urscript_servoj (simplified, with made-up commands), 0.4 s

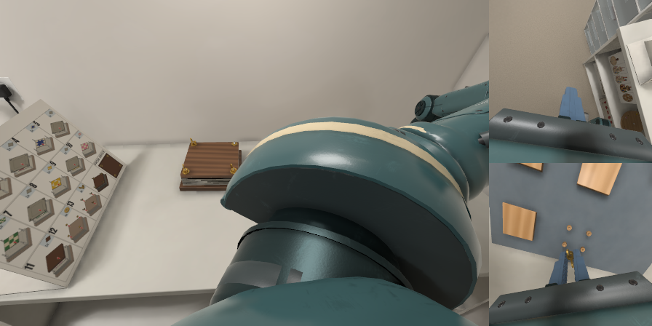R joints 64 144 -116 81 122 -56 -136, -132 -681 89, 0 -1 -100, 85 -52 0, 13. L joints 95 67 -88 128 -103 83 62, 428 251 202, 37 -1 -93, -1 -100 0, 0. Torso joints 364. Base. Head -64 40. Camera 66 -76 521, 33 -69 -64, -90 -43 0
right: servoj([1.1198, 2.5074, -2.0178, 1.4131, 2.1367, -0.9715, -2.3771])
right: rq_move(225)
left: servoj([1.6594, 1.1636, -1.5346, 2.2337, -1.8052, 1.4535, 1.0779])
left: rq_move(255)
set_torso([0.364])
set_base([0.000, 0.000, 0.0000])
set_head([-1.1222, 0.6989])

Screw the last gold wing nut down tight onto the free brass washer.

right: servoj([0.9738, 2.4410, -1.8667, 1.5699, 2.1308, -0.9416, -2.1107])
right: rq_move(236)
left: servoj([1.6607, 1.1633, -1.5334, 2.2325, -1.8028, 1.4543, 1.0764])
set_base([0.000, 0.000, 0.0002])
